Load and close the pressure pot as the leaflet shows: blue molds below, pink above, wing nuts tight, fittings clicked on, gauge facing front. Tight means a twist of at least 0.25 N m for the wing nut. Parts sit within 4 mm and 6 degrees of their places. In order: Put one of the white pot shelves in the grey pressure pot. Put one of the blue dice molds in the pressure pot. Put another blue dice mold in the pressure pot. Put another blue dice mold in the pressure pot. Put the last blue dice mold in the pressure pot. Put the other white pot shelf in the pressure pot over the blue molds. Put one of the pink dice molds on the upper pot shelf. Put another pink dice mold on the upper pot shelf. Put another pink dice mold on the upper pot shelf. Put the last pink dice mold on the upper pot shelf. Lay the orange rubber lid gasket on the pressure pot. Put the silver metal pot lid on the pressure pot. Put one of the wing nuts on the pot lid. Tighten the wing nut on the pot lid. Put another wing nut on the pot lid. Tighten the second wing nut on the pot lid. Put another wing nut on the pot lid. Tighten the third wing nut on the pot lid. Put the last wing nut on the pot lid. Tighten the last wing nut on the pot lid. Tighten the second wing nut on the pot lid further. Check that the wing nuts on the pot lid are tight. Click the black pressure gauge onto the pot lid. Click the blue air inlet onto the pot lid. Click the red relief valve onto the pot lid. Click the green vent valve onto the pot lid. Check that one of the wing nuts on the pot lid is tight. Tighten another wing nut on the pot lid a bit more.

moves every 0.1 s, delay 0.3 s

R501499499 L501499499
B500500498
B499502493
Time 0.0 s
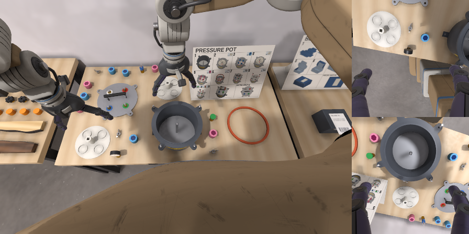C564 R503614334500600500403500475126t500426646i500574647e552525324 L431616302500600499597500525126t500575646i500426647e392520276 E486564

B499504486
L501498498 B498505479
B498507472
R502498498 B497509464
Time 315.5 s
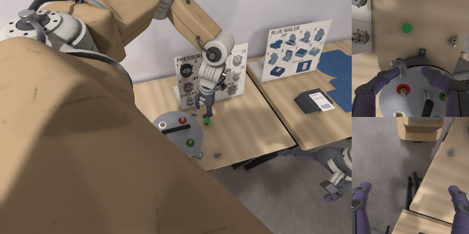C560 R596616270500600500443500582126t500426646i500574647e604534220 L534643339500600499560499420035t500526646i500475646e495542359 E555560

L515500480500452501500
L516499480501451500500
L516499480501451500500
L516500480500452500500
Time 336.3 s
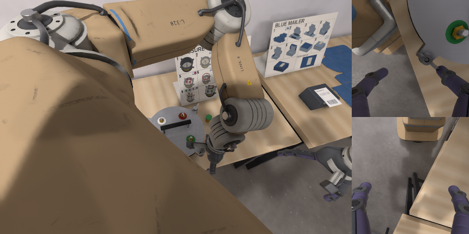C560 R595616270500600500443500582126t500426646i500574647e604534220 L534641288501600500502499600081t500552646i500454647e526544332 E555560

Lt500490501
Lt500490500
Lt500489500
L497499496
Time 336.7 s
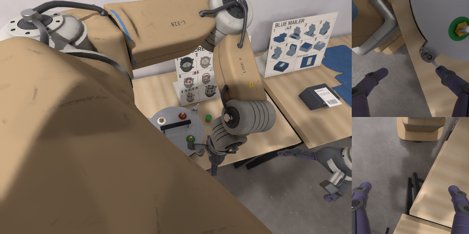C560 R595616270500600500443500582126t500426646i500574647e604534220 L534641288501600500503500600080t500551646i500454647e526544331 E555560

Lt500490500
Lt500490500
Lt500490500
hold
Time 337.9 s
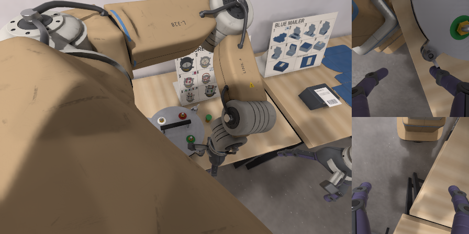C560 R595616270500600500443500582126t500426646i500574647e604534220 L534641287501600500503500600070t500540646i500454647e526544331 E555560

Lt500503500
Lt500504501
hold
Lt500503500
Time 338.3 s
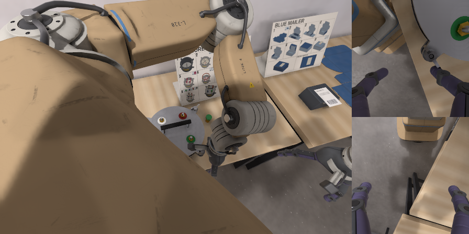C560 R595616270500600500443500582126t500426646i500574647e604534220 L534641287501600500503500600072t500543646i500454647e526544331 E555560

hold
hold
hold
hold
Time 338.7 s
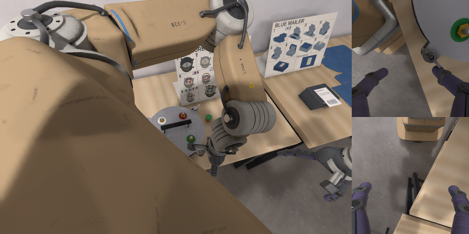C560 R595616270500600500443500582126t500426646i500574647e604534220 L534641287501600500503500600075t500546646i500454647e526544331 E555560

hold
hold
hold
hold
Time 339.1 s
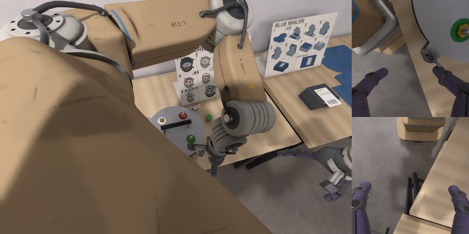C560 R595616270500600500443500582126t500426646i500574647e604534220 L534641287501600500503500600075t500546646i500454647e526544331 E555560

hold
hold
hold
hold
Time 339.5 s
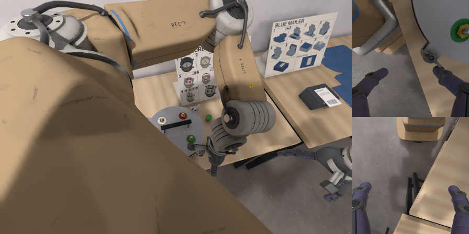C560 R595616270500600500443500582126t500426646i500574647e604534220 L534641287501600500502500600075t500546646i500454647e526544331 E555560

hold
hold
hold
hold
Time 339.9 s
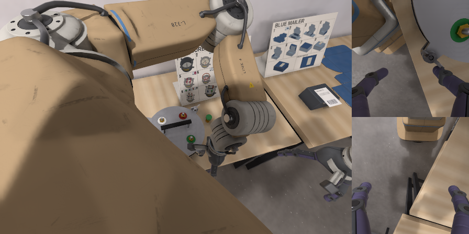C560 R595616270500600500443500582126t500426646i500574647e604534220 L534641287501600500502500600075t500546646i500454647e526544331 E555560

hold
hold
hold
hold
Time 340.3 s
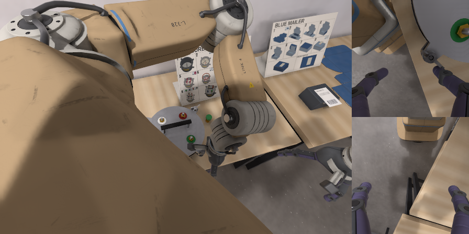C560 R595616270500600500443500582126t500426646i500574647e604534220 L534641287501600500502500600075t500546646i500454647e526544331 E555560

hold
hold
hold
hold
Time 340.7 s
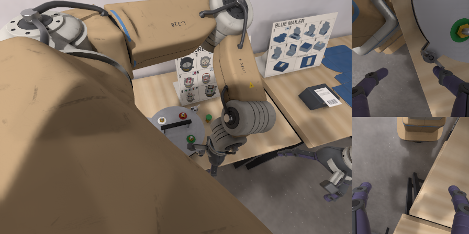C560 R595616270500600500443500582126t500426646i500574647e604534220 L534641287501600500502500600075t500546646i500454647e526544331 E555560

hold
hold
hold
hold
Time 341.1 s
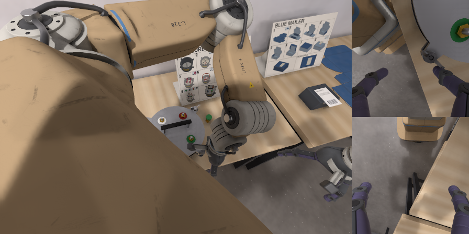C560 R595616270500600500443500582126t500426646i500574647e604534220 L534641287501600500502500600075t500546646i500454647e526544331 E555560

hold
hold
hold
hold
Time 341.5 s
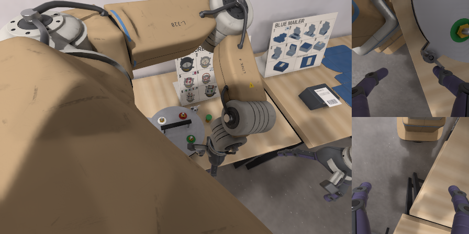C560 R595616270500600500443500582126t500426646i500574647e604534220 L534641287501600500502500600075t500546646i500454647e526544331 E555560

hold
hold
hold
hold
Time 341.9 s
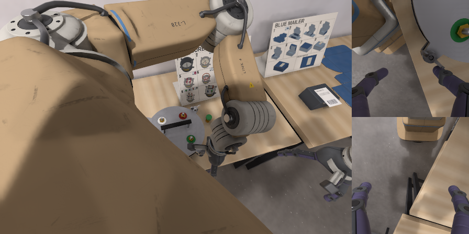C560 R595616270500600500443500582126t500426646i500574647e604534220 L534641287501600500502500600075t500546646i500454647e526544331 E555560

hold
hold
hold
hold
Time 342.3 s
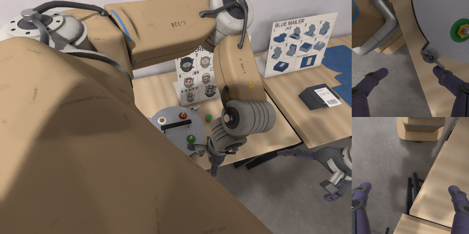C560 R595616270500600500443500582126t500426646i500574647e604534220 L534641287501600500502500600075t500546646i500454647e526544331 E555560

hold
hold
hold
hold
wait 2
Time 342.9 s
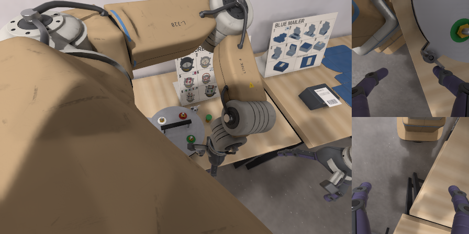C560 R595616270500600500443500582126t500426646i500574647e604534220 L534641287501600500502500600075t500546646i500454647e526544331 E555560

hold
hold
hold
hold
hold
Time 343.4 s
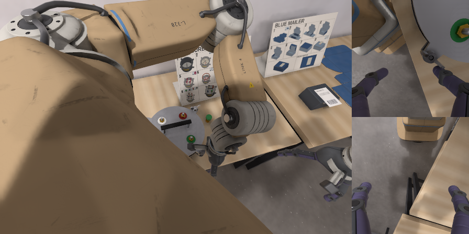C560 R595616270500600500443500582126t500426646i500574647e604534220 L534641287501600500502500600075t500546646i500454647e526544331 E555560

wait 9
L499496499t500490500i500509500
L499492499t500488500i500512500
L499490499t500488500i500512500
L498489500500498500500t500488500i500512500
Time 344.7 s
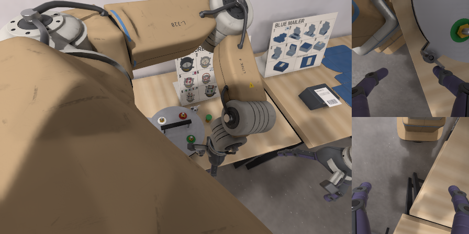C560 R595616270500600500443500582126t500426646i500574647e604534220 L534641287501600500502500600072t500544646i500456647e526544331 E555560

L496491505500487500500t500498500i500503500
L493494510500474500500t500494499i500510498
L491497513500463500500t500498500i500503500
L491498514500458500500t500493499i500509498e489501514
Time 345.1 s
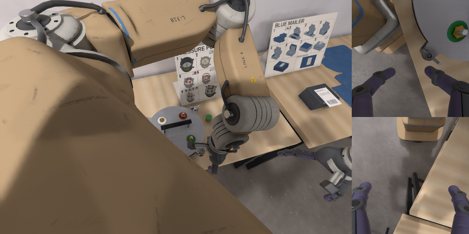C560 R595616270500600500443500582126t500426646i500574647e604534220 L534637288501600500494500600044t500530646i500469647e525541333 E555560

L492499514500456500500t500498501i500501501e488500515
L493498513500455500500t500496499i500507499e488502513
L495498507500455500500t500501500i500498501e491503510
L497499502500456500500t500501500e496504504
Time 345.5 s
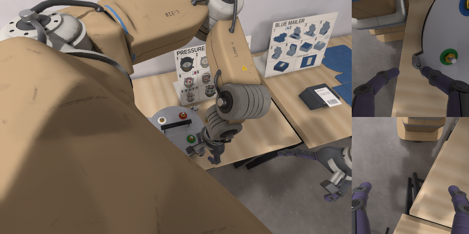C560 R595616270500600500443500582126t500426646i500574647e604534220 L530636294501600500439500579033t500525646i500476646e521541339 E555560

L499499499500461500500
L499500499500467500500
L499504499500480500500
L499509499
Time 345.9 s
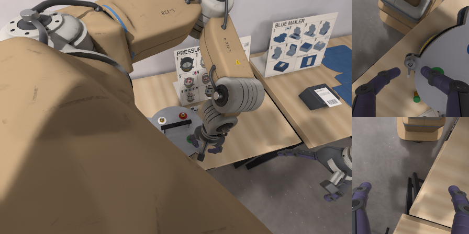C560 R595616270500600500443500582126t500426646i500574647e604534220 L529636297500600501405500533034t500526646i500475646e519542341 E555560

L499511499
L499511500
L499509499
L500505499
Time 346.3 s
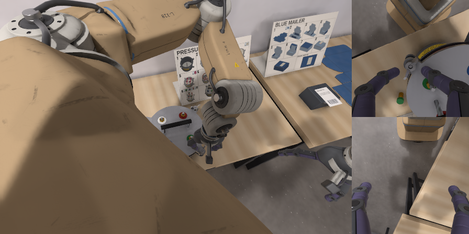C560 R596615270500600500443500582126t500426646i500574647e604534220 L529639297500600501400500509035t500526646i500474646e518546342 E555560

L499501499
hold
L499499499
hold
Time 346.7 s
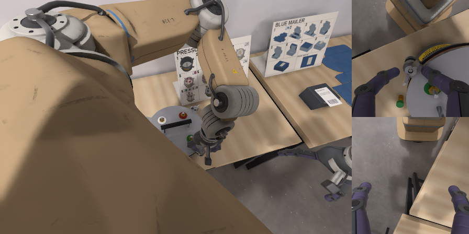C560 R595615270500600500443500582126t500426646i500574647e604534220 L529642297500600501400500509035t500526646i500474646e518548341 E555560

Lt500496500i500505500
L499499498
Lt500496500i500505500
Lt500496500i500505500
Lt500496500i500505500
Lt500496500i500505500
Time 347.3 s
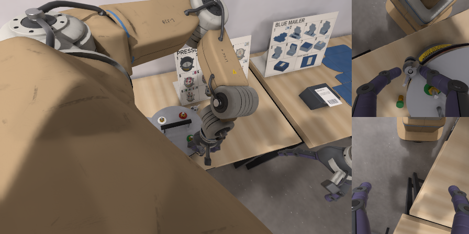C560 R595615270500600500443500582126t500426646i500574647e604534220 L529642296500600501400500509027t500522646i500478646e518549341 E555560

Lt500496500i500505500
Lt500496500i500505500
Lt500496500i500501500
Lt500496498i500507497
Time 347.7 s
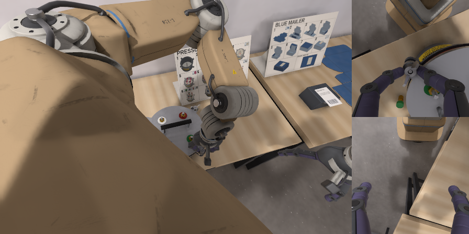C560 R595615270500600500443500582126t500426646i500574647e604534220 L529642296500600501400500509018t500518646i500483647e518549341 E555560

Lt500492496i500514494
Lt500488495i500520491
L499499499500501500500
L499498499500506500500
L499498499500512500500
L499498499500522500500
L499498499500532500500e502493498
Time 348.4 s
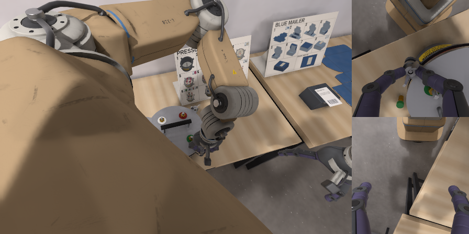C560 R595615270500600500443500582126t500426646i500574647e604534220 L529642296500600500401500511013t500515645i500485646e518548341 E555560

L499498499500537500500
L499498499500538500500
L499498499501539500500
L499498499501539500500
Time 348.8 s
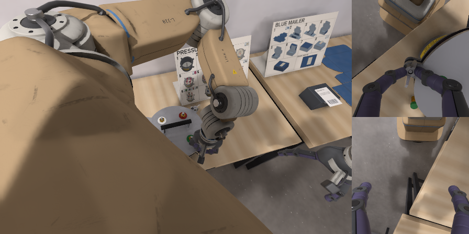C560 R595616270500600500443500582126t500426646i500574647e604534220 L529643296500600500412500547010t500514645i500487646e518547341 E555560

L498498499500539500500
L498499499500538500500e502493499
L499499499500539500500e503492498
L499499500500539500500t500491496i500516493e502494498
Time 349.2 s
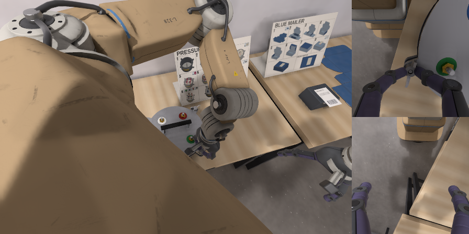C560 R595616270500600500443500582126t500426646i500574647e604534220 L529643296501600501446500584010t500514645i500487646e519546340 E555560

L499499500500539500500t500490496
L499499500500539500500
L499499500500539500500
L499499499501540500500
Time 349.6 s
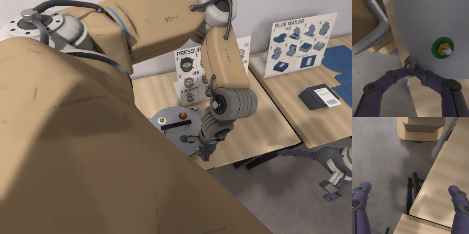C560 R595616270500600500443500582126t500426646i500574647e604535220 L529643296501600500500500600007t500513645i500489645e520544339 E555560

L499500499501539500500i500517492
L499500499500539500500t500493497i500516493e503494497
L499502500500533500500i500517493e502495499
L499503500500525500500e501499499
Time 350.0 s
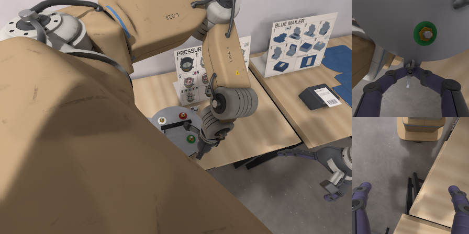C560 R596616270500600500443500582126t500426646i500574647e604534220 L529642296501600500561499579004t500509643i500489645e522541338 E555560

L499499500500500500500
Lt500493497
L500499500500500500500
hold
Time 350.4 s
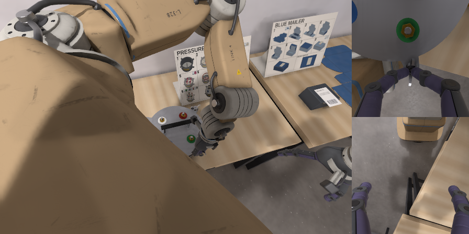C560 R596616270500600500443500582126t500426646i500574647e604534221 L529642296501600499582500557002t500510643i500491645e522539338 E555560

hold
hold
hold
Lt500493497i500515493
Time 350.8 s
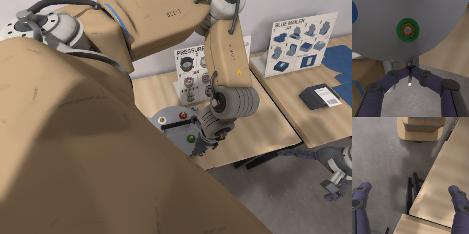C560 R596616270500600500443500582126t500426646i500574647e604534221 L529641296500600499583500556001t500509643i500491645e522539338 E555560

hold
hold
R499499499
hold
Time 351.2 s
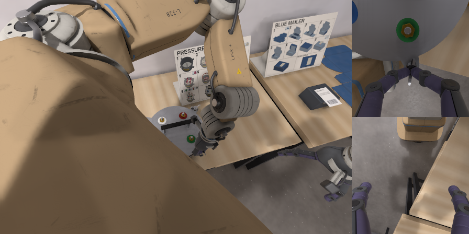C560 R596616270500600500443500582126t500426646i500574647e604534221 L529641296500600499583500556001t500509643i500492645e522539338 E555560

hold
hold
hold
hold
